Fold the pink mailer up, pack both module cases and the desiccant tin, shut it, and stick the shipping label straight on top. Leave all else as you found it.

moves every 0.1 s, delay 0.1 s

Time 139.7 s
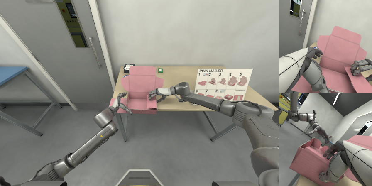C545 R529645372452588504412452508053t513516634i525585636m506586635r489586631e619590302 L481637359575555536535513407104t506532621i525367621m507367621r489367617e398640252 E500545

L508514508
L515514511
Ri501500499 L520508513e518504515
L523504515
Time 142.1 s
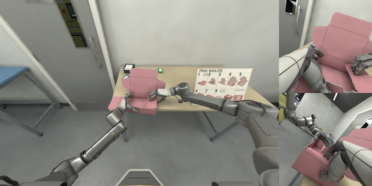C545 R529647370463593505408463513049t513518634i524584635m507584635r488581631e621585303 L490647367574555538535517408104t507522628i526374625m514371624r487370622e411645256 E500545

Rt500507499i500496500m500498500 Lt499499500
Rt500506499r500498500 Lt499499501i499501501m492502502
Rt500505500i500497500m500498501 Lt499499501r502507504
Rt500506500i500496500m500498500r500497500 Lt499499500
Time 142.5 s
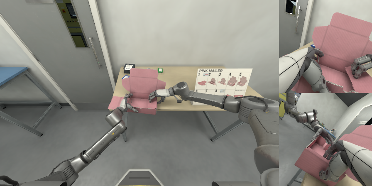C545 R529648370466594505407466514044t514522633i525581635m507582635r489579631e621583304 L490647367574555538535517408104t507521628i526374626m514371624r487370622e411645256 E500545

Rt500506500m500498500 Lt499499500
Rt500507499i500496499m500497499r500497500 Lt499499500
Rt500507499m500498500 Lt499499500
Rt499507499i500498500 Lt499499500
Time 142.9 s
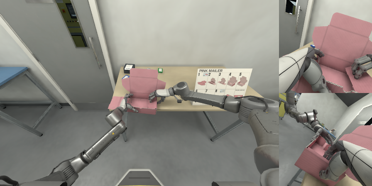C545 R529648370466594505407466514040t514522634i525578635m507579635r489577631e621583304 L490647367574555539535517408104t507521628i526375626m514372624r487370623e411645256 E500545

Rt499506499i500500501 Lt499499500
R498501499499500499500t499507499i500499500 Lt499499500i498501500
R497503498498500493500t499507499 Lt499499501m492503502
R497506498498500488500t499508499i500497500m500498500r500499500 Lt499499501
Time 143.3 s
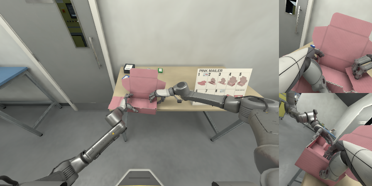C545 R529648369467594504407467514039t514523634i525578635m507579635r489576631e620582305 L490647367574555539535517408104t508520628i526375626m514371624r487370623e411645256 E500545

R498507498498500486500t499508499 Lt499498500
R498508497498500486500t499509499i500497500m500498500r500499500 Lt499498500
R499509497498500486500t499510498i500495499m500497499r500499500 Lt499498500
R500509498498499487500t499510498i500494499m500497499r500499500 Lt499499500
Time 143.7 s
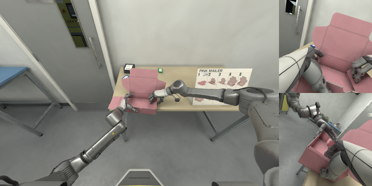C545 R530652369488599502402488515031t515528634i525575635m507576635r489575631e617571312 L490647367574555538535517408104t508520628i526376626m514372625r487370623e411645256 E500545

R502510499499495489500t498510498i500494499m500497500r500498500 Lt499499500
R502508500499493492500t498509498m500497500 Lt499499501
R501505500499495496500t498509498i499495499m500497500r500498500 Lt499498501i499500501
R500502500t497509498i499495499m500496500r500498500 Lt499498501
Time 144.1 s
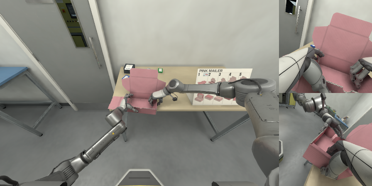C545 R531654368499600500400499508020t516535632i525570634m507572634r489573631e612568316 L490647367574555538535517408104t508520629i526376626m514372625r487370623e411645256 E500545

Rt497510498i499494499 Lt499498500
Rt497511497i500494499m500497499r500498499 Lt499498500
Rt497513496i500494498m500496499r500498499 Lt499499500
Rt497514495i500494498m500496499 Lt499498500i499501500m492504502r502508504
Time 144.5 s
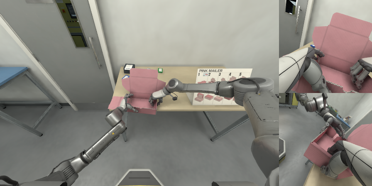C545 R532655368499600499400499508013t517537632i524565634m506568634r489570630e612568316 L490647367574555538535517408104t508520628i526376627m514371625r487370623e411645256 E500545

Rt497515495 Lt499498500
Rt497516495i499495499m500498500r500499500 Lt499498501
Rt496516495i499494499 Lt499498501r501509504
Rt496518494i499493498m500498499r500499500 Lt499497501
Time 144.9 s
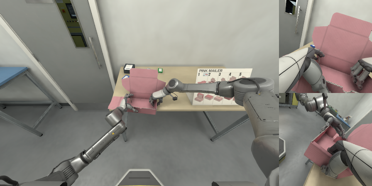C545 R532655368499600499400499508009t517539632i524564634m506565633r489569630e612568316 L490647367574555538535517408104t508520628i526377627m515372625r487370623e411645256 E500545

Rt496519493i499492497m500497499r500499500 Lt499497500
Rt496520492i499492497m500497499r500499500 Lt499497500
Rt496521491i499491497r500499500 Lt499498501
Rt496521491m500497499r500498500 Lt499497501i499501501m492505503
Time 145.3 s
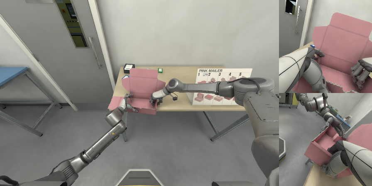C545 R532655368499600499400499508006t517540632i524563634m507563633r489568630e612568316 L490647367574555538535517408104t508519628i526377627m515372625r486370623e411645256 E500545

Rt496522491i499490497m500496499 Lt499496501
Rt496523490i499489496r500498500 Lt499496501
R497500500500500504500t496525490m499496499r500498500 Lt499496501i499501500r502510504
R498499499501500511500t495525489m499496498 Lt499496501m492506503r502510505
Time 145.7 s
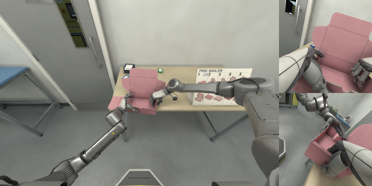C545 R532655368498600499400498508004t517541632i525561634m506562633r489566630e613569316 L490647367574555538535517408104t508519628i526379628m515372626r486370623e411645256 E500545

R501498499502500516500t495525489i498489496m500495498r500498500 Lt499496501
R502498499502499519500t495524490r500498500 Lt499496502
R502497500501500519500t494524490 Lt499496502i499500501
R502497500501500519500t493523490i498487495m499494497r500498500 Lt499496502
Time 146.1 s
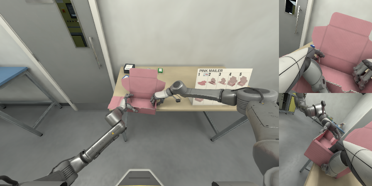C545 R532654368478597501403478507004t517543632i525563635m507562634r489564630e619582307 L490647367574555538535517408104t508519628i526379628m515372626r486371624e410645256 E500545

R501497500501500514500t493522490m499493496 Lt499496501
R500498500501500508500t493522490r500497499 Lt499496501
Rt492523490 Lt499496501
Rt492524489i498488495 Lt499496501
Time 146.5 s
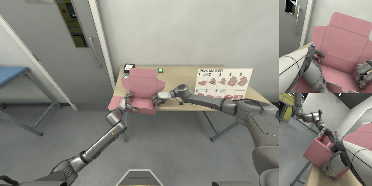C545 R533654368464593502407464508005t517541632i525562634m506562634r489563630e620587303 L490647367574555538535517408104t508519628i526380629m515372626r486371624e411645255 E500545

Rt492524489
Rt491524489
Rt491523490 Lt499495501r503510504
R500496498t490523490 Lt499495501i499500500
Rt490523490 Lt499495501r503511504
Rt490523490m500493496 Lt499495502i499501500m491507503
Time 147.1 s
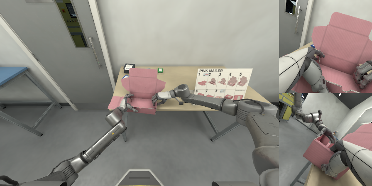C545 R533653368464593502407464508005t517541632i525562634m506562633r489563630e621587303 L490647367574555538535517408104t508519628i526380630m515372626r486371624e411645255 E500545

Rt490523490 Lt500495502r502511505
Rt490523490 Lt500494502
R500497499501500502500t490523490 Lt500494502
R498498499500500497500t490523490 Lt500495502
R496499498499500491500t490523490i498489496 Lt500495502
R494499498499501488500t490523490r500497499 Lt500495502
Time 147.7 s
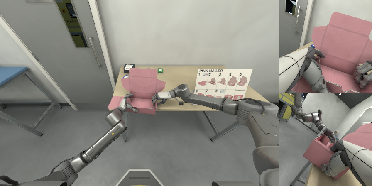C545 R532653368469595502405469508004t517542632i525562634m506562633r489563630e620583305 L490647367574555538535517408104t508519628i526381630m515372627r486371624e411645256 E500545

R493500498499501486500t490523490i498488496m500492496 L500505499t500494502
R492500498499501485500t490524489 L496498497496504498500t500494502
R492501498499501486500t490524489i499490496 L491489494496507498500t500494502
R494500499499501490500t491525489 L485485490496507497500t499495501
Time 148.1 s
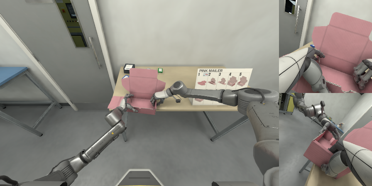C545 R531654367488599501401488510004t517541632i525561634m507561633r489561630e616572312 L489646366575556535532516407104t508517628i525381630m513374628r484373626e405642257 E500545

Rt491525489 L482483486498505498500t499497500e464482505
Rt491526489i498491497 L482482488499503499500t499506498i500496499m497499500r503498497
Rt491526489 L484477491r502496496
R499500500501498500500t491526489 L490466490r501496497
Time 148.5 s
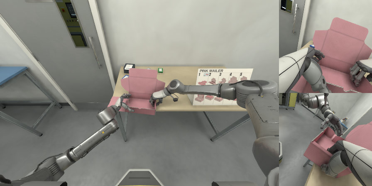C545 R531654367494600500401494511004t517541632i525561634m507561633r489561630e615569314 L482638361578555530527513405104t508519628i525378629m506377629r488377626e393636258 E500545

R497500502501495500500t491526488i498489496m499492496 L497457486500501502500t500499501i500501501m500501501r500501501
R496500502500494500500t491526488 L505462486501502506500t500497501m500501500r500503502
R496500502500494500500t491526488m499491496 L511475489502504510500t500490503i500505502m500503501r500506504e493485527
R496500503500494500500t491526488 L514488492502504513500t500497502i500503502m500502502r500502501e497487528
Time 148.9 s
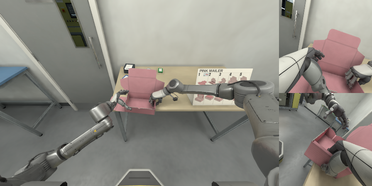C545 R530654368494600500400494504004t517541633i525562634m507561633r489561630e613571315 L482625357575559529525515404104t508517629i525378630m506378629r489379627e388631264 E500545

R496500503500494500500t491526489 L515495494502504513500t500497503i500505503m500505504r500503502e501489527
R496500503500494500500t491526489 L515499495502504513500i500504503m500508505r500505503
R496500502500495499500t491525489 L516501496502505513500t501495502i500506503m500506503r500506503
R497500502500496499500t491525488 L516501497503505514500t501493502i500506503m500506502r500505502
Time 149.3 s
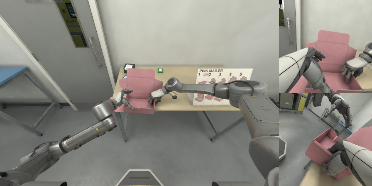C545 R528654369494600499400494496003t517542633i525562635m507561633r489560630e609572317 L488624355565571527516522404104t508513632i525384633m506385634r489384630e390628274 E500545

R498500500t490525488 L515501497503504514500t501493502i500507502m500506501r500506501
Rt491525488 L515501497502504513500t501492501i500509501m500509501r500506500
R500500499501500500500t491525489 L516502496502504513500t501493500i500509500m500506500r500506500
Rt491525489 L516502496502504513500t501495500i500506499m500506500r500507500
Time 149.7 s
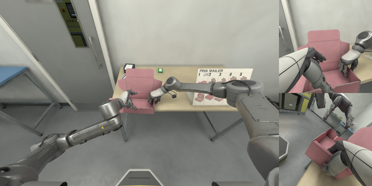C545 R528654370495600499400494494003t517542633i525562635m507560633r489560630e608572317 L494625354552581526505528404092t510503634i525396637m506394636r489392631e395625283 E500545

Rt491525489 L516502496502504513500t501497500i500506499m500505500r500506500
Rt490525489 L516502496502504513500t501496500i500503500m500507500r500507500e515490525
Rt490525489 L516502496502504513500t501495500i500504500r500505500
Rt491525489 L515502496502504514500t501493500i500504500m500507500r500507500
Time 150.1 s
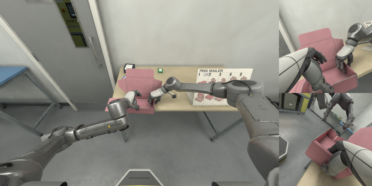C545 R528654370494600499400494494004t517542633i525562635m507560633r489560630e608572317 L501627352536590527493531405078t511496634i525403636m506402636r489402631e401622293 E500545

Rt491525489 L515502497502504514500t501492500i500504500m500506500r500506500
Rt491525489 L517502496502504513500t502490500i500506500m500507500r500507500
Rt490525489r500499500 L518503496502504513500t502490500i500508500m500506500r500506500
Rt490525489 L521506496502504513500t502490500i500510500m500507500r500507500
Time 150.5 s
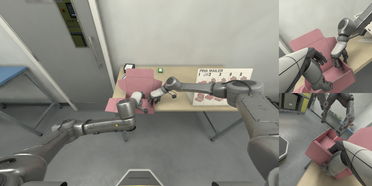C545 R528654370494600499400494494003t517542633i525562635m507561633r489560630e608572317 L506628351521594528484532407062t512487634i525409636m506409636r489409631e410619301 E500545

Rt490525488 L526510496503504513500t500497500i500505500e530493519
Rt491525488 L535518497502503509500t500498500i500505500m500505500r500505500e536499513
Rt490525488m499491495r500498500 L540523498i500502500m500501500r500505500e538505506
Rt490525489 L530517498t501489498i500507499m500503499e527506501
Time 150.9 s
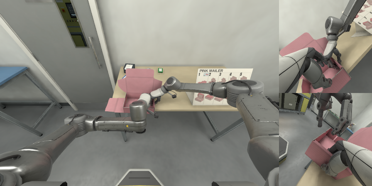C545 R528654370494600499400494494003t517542632i525562635m507561633r489560630e608572317 L518634350508595530475531408048t513481634i525418636m506416636r489416631e424619306 E500545

Rt490525489 L513507498t500499500i500501500m500503500
Rt490525489r500497499 Lt500495499i500504499m500503499
Rt491525489 Lt499504501i500498500m500501500
Rt491525488i499489496
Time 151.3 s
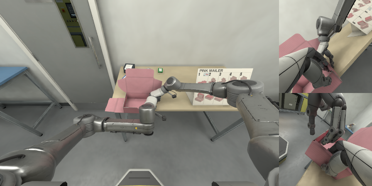C545 R528654370494600499400494494004t517541633i525562635m506560633r489559630e608572317 L523637350508595530475531408039t514476634i525422635m506419635r489419631e427620306 E500545

Rt491526488
Rt491525488 L498499499
Rt491525488 L497499499
Rt491525488i498490496r500497499
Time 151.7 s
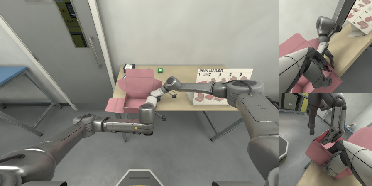C545 R528654370494600499400494494003t517541632i526562635m506560633r489559630e608572317 L523637350509595530475531408044t514479634i525419635m506419635r489419631e426620305 E500545

Rt491525489
Rt491525489
Rt491525489
Rt491525489 B503501500
Rt491525489 B512504500
Rt491525489r500496498 B524508500
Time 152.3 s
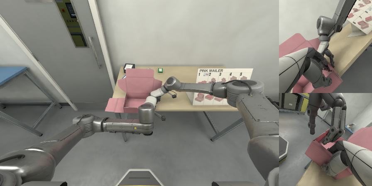C545 R528654370494600500400494493004t517541633i526562635m506560633r489559630e608572319 L522637351508595530474531409044t514479634i525419635m506419635r489419631e426620307 E500545

Rt491526489 B533510500
Rt491526489i498490497 B535511500
Rt491526489 B529510500
R501499496t491525488r500497499 B517506500
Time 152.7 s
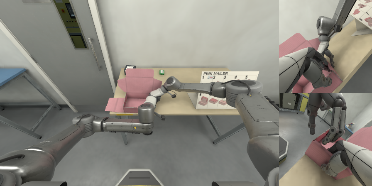C545 R527654370494600499400494493003t517541633i525562635m506560632r489559630e608572318 L522638350509595530475531408044t514479634i525419635m506419635r489419631e426620306 E500545

Rt491525488m500492496
Rt491525488i498489496
Rt491525489r500496498
Rt491525489
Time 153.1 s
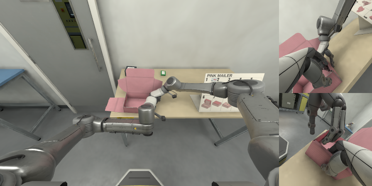C545 R528654370494600499400494494004t517541633i525562635m507560633r489558630e608572318 L522637350509595530474531409044t514479634i525419635m506419635r489419631e426620306 E500545

Rt491525489
Rt491525488
Rt491525489
Rt491525489
